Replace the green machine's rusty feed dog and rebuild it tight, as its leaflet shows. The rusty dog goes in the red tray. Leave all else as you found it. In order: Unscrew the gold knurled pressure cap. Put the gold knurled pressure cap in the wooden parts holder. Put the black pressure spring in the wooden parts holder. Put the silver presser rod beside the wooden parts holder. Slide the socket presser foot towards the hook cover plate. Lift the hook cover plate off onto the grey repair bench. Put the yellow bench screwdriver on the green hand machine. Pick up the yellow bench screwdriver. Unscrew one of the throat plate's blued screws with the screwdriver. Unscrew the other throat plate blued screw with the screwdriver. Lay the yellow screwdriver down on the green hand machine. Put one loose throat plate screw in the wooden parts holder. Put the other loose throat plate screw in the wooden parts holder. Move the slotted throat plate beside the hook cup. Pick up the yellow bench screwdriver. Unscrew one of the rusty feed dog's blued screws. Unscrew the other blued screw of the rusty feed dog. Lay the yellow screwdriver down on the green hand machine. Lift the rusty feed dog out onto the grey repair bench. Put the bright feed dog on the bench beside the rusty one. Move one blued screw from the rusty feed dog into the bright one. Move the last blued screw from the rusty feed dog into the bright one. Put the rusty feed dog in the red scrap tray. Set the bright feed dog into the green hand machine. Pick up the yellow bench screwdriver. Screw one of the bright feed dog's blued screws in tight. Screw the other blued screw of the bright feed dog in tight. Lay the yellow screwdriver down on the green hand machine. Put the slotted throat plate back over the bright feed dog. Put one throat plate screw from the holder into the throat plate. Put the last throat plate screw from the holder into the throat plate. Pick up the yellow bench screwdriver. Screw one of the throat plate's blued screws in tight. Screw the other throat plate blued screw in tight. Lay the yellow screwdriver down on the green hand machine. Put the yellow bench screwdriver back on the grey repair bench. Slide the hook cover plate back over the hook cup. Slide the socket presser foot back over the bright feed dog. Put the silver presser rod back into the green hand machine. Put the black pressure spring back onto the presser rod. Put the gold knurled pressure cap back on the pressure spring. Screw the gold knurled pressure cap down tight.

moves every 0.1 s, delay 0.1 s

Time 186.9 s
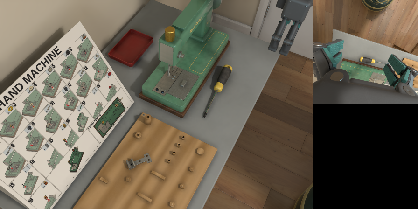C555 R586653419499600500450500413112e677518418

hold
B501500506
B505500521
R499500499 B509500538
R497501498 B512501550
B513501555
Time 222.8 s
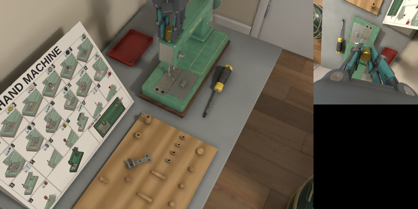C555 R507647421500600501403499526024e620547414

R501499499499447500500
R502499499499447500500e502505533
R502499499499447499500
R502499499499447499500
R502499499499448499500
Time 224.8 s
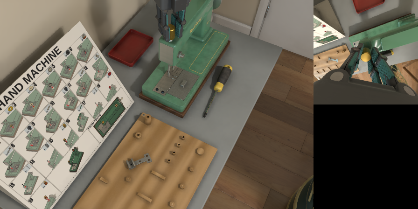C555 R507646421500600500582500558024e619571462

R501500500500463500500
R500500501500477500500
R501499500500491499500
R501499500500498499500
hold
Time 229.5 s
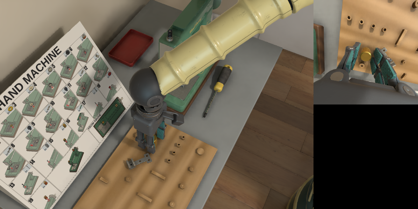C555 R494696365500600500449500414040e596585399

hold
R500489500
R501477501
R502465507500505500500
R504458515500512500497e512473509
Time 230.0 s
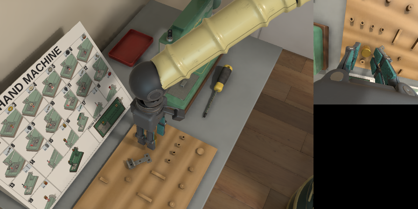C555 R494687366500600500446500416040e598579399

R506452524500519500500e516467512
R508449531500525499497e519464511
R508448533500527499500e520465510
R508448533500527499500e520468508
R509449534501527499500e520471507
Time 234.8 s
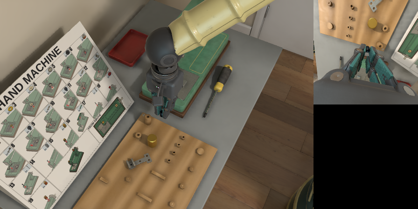C555 R503687380501600500414500551012e604568399

R499523493e492514497
R500518497
R499514500
R500513500500500500514
R501507500500500500510
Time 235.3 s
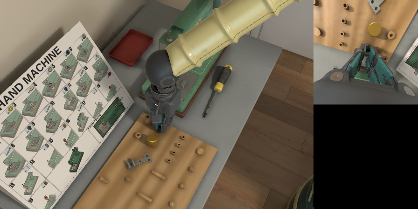C555 R502697378500600500414500551013e601574398

hold
R500499500
hold
hold
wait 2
R500489500
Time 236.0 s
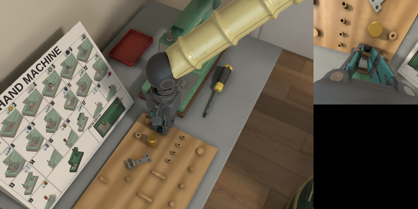C555 R502697378500600500414500551022e601574398

R500476502500500500505
R502461508
R504453513e515473511
R504446518e518470515
R505442522e520469515
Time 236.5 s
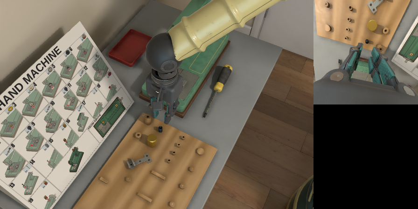C555 R503679382499600500414500551027e608561402

R506440522e520471515
R506441522e520473514
R506444527500500499506e520476515
R506449532500500499503e518480518
R506465540e514487522
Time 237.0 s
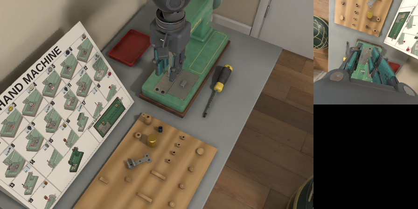C555 R507647396500600500414500551032e619547410

R505480546e510492526
R504493547e506497526
R503499544e504500524
R503502533
R502501522
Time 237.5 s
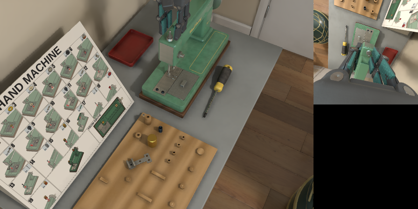C555 R509640420500600500414500551030e623545424

R501500510
hold
R500500500
hold
R500501500500500500492
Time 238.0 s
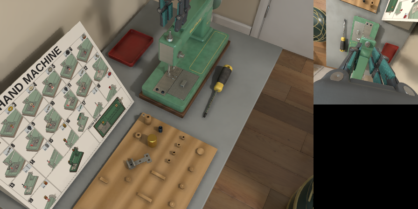C555 R509640424500600500414500551030e623545425

R500507500
R500514500500500500489
R499516499
R499514499
R500508500
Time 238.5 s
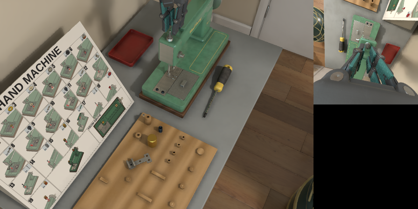C555 R509645424500600500414500551016e622546425

hold
hold
R500499499500500500484
hold
hold
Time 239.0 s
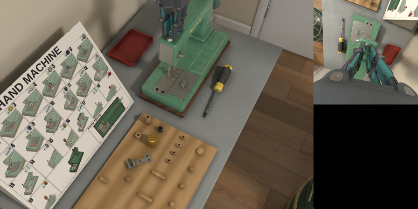C555 R509647424500600500414501551005e621547425

hold
hold
hold
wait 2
R500492500
R500485500
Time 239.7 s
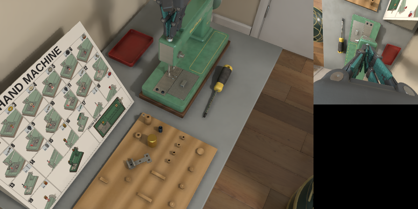C555 R509647424501600500414501551004e621547425

R501480500e506494502
R501477500e506494502
R500469500e507492499
R500462500e508491498
R500457499e508491497
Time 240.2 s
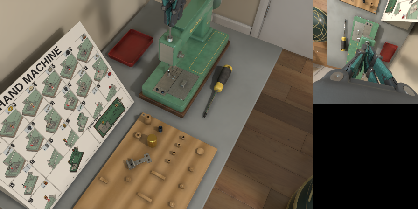C555 R509633424500600500414500551004e625543425

R500458499e508492497
R500458500e507493497
R500459499e505495496
R498462495e502497494
R495469487e498500490
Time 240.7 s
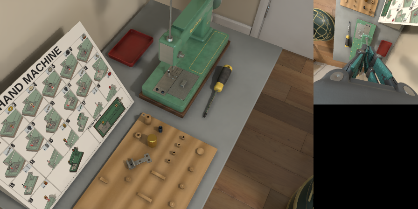C555 R509610424500600500414500551004e628539422

R489483472e491506483
R484499458e485512476
R482517454e482515475
R483530457e482516477
R485541462e482518480
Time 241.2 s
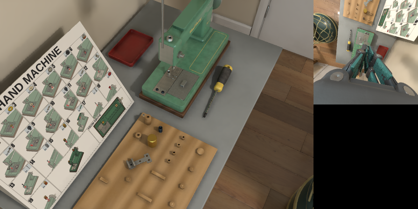C555 R502608405501600500414501551004e620546410

R485548465e483520483
R486551467e482522484
R487551469e483523484
R492548478e486519490
R496543490
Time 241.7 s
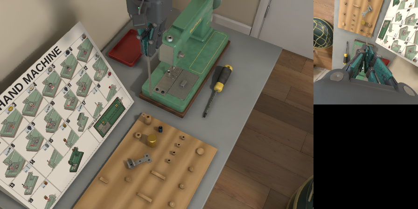C555 R494635387501600500414501551004e610558402

R499532498
R500522500
R501510500
hold
hold
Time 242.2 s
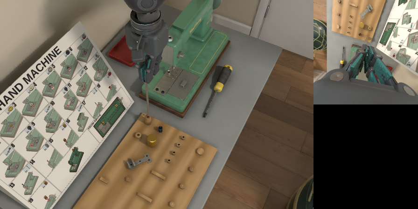C555 R493648385500600500414500551004e609560401

hold
hold
R499502500
R499504500
R499505500
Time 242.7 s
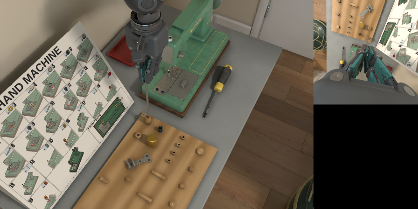C555 R493649385500600500414500551004e608561401

R500505500
R501505500
R501505500
R500505500
R500505500
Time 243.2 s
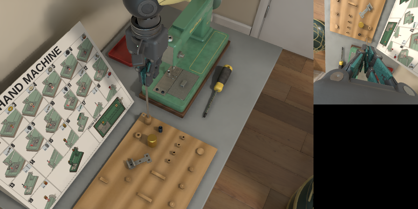C555 R493652386500600500414500551004e608562401

R500505500
R500505500
R500505500
R500505500
R500505500
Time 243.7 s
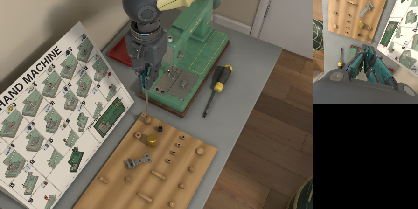C555 R493655386500600500414500551004e607563401

R501505500
R501505499
R500505499
R500505500
R500505500
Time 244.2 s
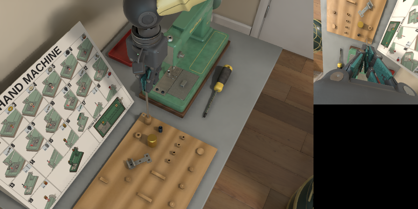C555 R493658385500600500414500551004e606564401

R500500500
hold
hold
hold
hold
hold
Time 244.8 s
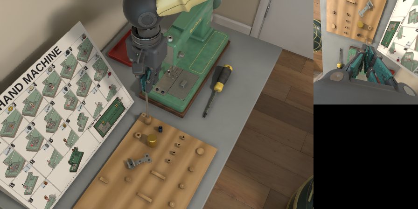C555 R493658386500600500414500551004e606564401

R500500500500500500514
R500500499500500500511
hold
hold
R501499500
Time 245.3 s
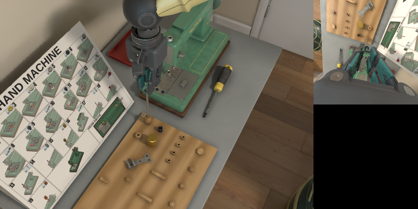C555 R493658385500600500414500551017e606564401

R501493500
R500485500500500500509
R500478500
R500475500500500500517
R500479500
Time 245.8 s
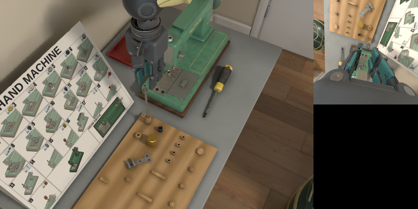C555 R493649385500600500414500551036e608561400

R500485500
R500493500
hold
hold
hold
R500500498
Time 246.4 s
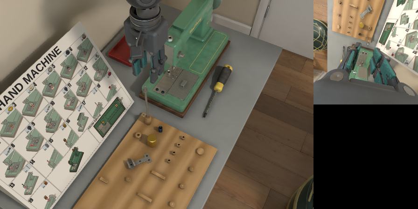C555 R493645385500600500414500551036e609560400

R499501496498499501500
R498503493496499503500
R497505490494499504500
R496505487493499504500
R495505485492499505500e502497505
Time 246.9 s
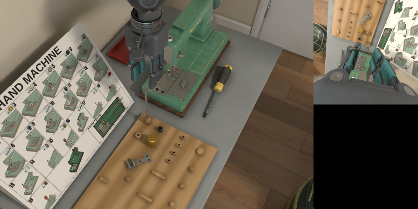C555 R491647381495600492413500550036e609560403

R495506482490499507500e503495506
R494504479489499508500e503496509
R493503478488500509500e503496510
R492502477487501510500e504495512
R493500476486501510500e504495513
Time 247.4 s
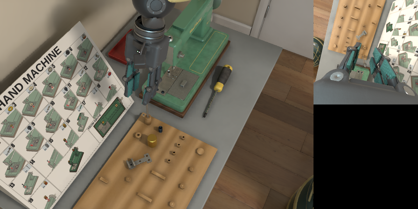C555 R488650369481594471413497549036e611558407

R493497476486502511500e504494514
R492495478486504512500e505494515
R492494479486506512500e506495516
R492492482486508512500e506495517
R493490486487510512500e506494517
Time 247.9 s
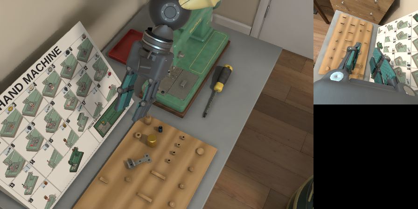C555 R483647357458577452419492558036e613555414

R494489490489511512500e507494518
R496489494491512511500e507495519
R498490498492514510500e507495519
R501492504493515509500e507495518
R504494508495516507500
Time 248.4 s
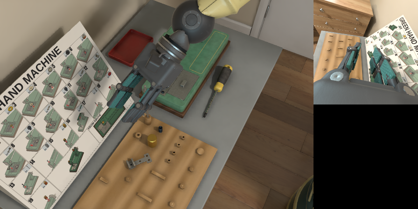C555 R481642355433558454437489577036e617551423

R507497511497517505500
R511500514498517503500e507497518
R516502517500517501500e508497518
R520504519502517500500e508496516
R523506519503516498500e508496513
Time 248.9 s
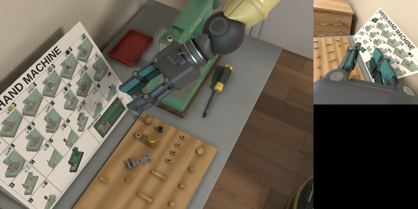C555 R489642364419554478466488593036e622549433

R526508520504516496500e508495512
R530509520506515495500e508495511
R533509520507513494500e508495511
R534510519507512493500e507496509
R534509518507511492500e507497509
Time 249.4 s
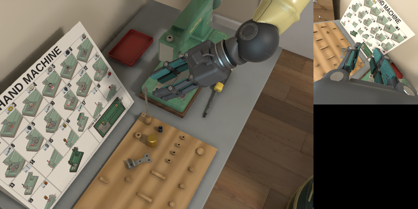C555 R506647375422562505491480598036e626547440

R535509516507510491500e506497508
R534507514507509492500e505498507
R532506514507508492500e505498507
R530506512506506492500e505498506
R527504510505505493500e504498505
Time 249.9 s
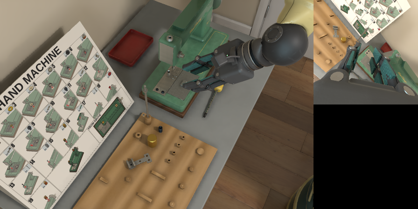C555 R525651383434571525502469595036e629546445

R523502508505505494500e503499504
R518502506504504495500e502500502
R513502504503502496500e502500502
R509501503502501497500e501499501
R505500502e500499500
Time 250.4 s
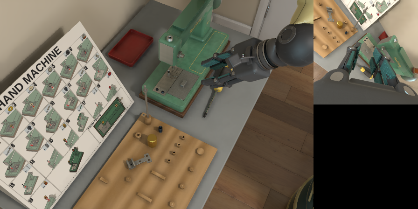C555 R534652387442574533504462592036e631546447

R502500500501501500500e500500499
Re499501499
hold
hold
R498507505499502504500
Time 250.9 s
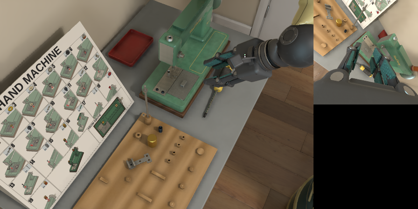C555 R535652387442574534505461592036e631546447

R496516511498504509505
R495525518498506514500
R494531523497508518500
R493534524497509521500
R493536525497510522500
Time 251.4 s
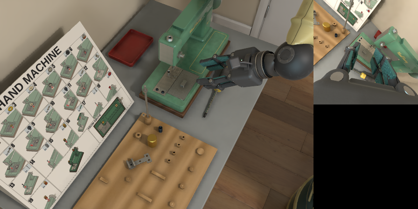C555 R532666397428557539527470592041e624554449

R490535527496510523500
R487532527496509522500
R482524525495508520500
R478516522495506518504
R481508517496504513500
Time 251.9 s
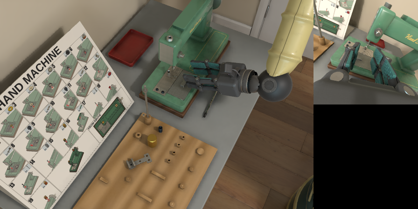C555 R523681411418531548548494587044e612575454

R487505511497503508500
R493501505498501504497
hold
hold
hold
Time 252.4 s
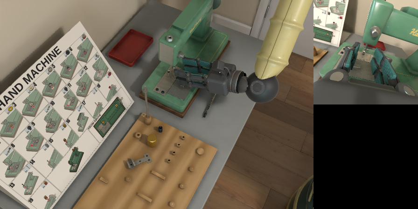C555 R519682414417527548550500586042e611579456

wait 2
R494503504
R488506508500501500495
R487507508
R488506507500500500494
R491504506500499500504
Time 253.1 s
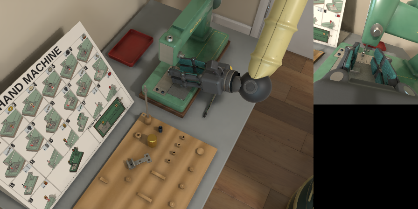C555 R515685417417527549551500586042e610583456

R493503505
R496502502
R499501500e499499497
hold
R500500500500500500479
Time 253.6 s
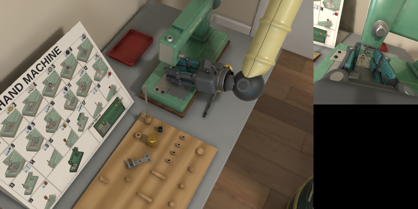C555 R512686419417527549550500586036e609583456

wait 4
R500500500500500500495
hold
hold
R500498500
R501497499
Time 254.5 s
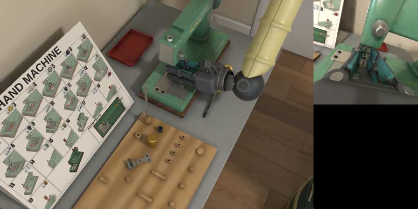C555 R512686419417527549551500586019e610583456

R506496496
R512496493
R515495491
R516495494
R517497505
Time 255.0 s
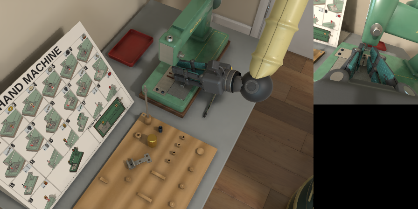C555 R518684416417527548550500586019e611580457

R516498518
R511500529e514494519
R505502533e514496520
R497503527e509501516
R493503520e505502511
